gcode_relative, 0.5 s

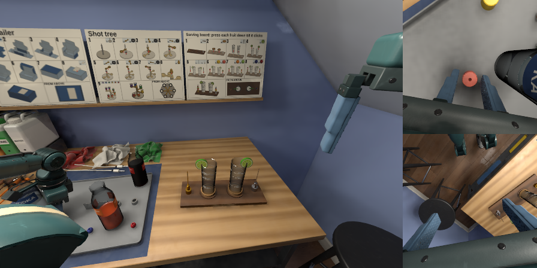R 337 -101 406, 0 0 -100, 0 100 0, 110. L 181 621 27, -25 5 -97, 20 98 0, 38. Base. Head 26 29. Camera 111 40 511, 79 38 -48, 43 -90 0

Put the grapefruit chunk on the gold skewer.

T2 G91 G1 X0.3 Y-0.2 Z-2.3 A0.0 B0.0 C0.0 S14.3
